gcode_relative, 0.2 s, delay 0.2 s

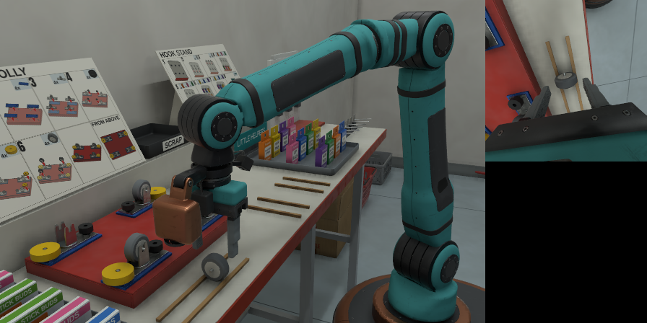R 393 576 69, 0 0 -100, -100 4 0, 62. Base. Camera 38 1196 447, 41 -86 -30, -90 -43 -2

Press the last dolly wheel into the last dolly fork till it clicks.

G91 G1 X-0.1 Y0.6 Z-8.5
